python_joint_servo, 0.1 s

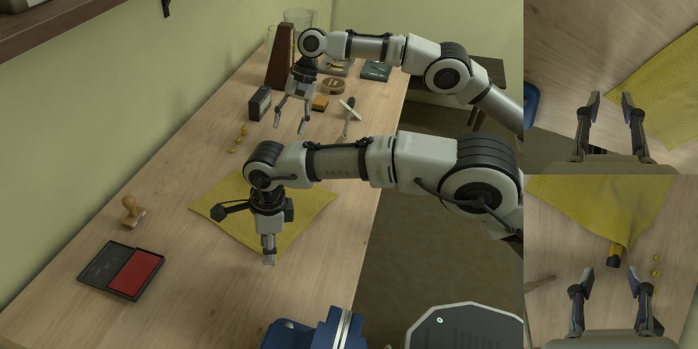R joints 127 -7 37 23 -79 78, 734 -97 93, 15 34 -93, 94 23 24, 55. L joints 139 2 67 -2 -72 27, 652 269 40, 0 1 -100, 46 -89 0, 37. Torso joints 435. Camera 460 754 687, 29 -70 -65, -93 -37 -2
right.servo_j([2.223, -0.120, 0.645, 0.409, -1.384, 1.361])
right.gripper.move(0.055)
left.servo_j([2.422, 0.036, 1.164, -0.034, -1.254, 0.463])
left.gripper.move(0.037)
torso.move(0.435)

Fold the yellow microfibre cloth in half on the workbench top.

right.servo_j([2.186, -0.116, 0.633, 0.428, -1.346, 1.514])
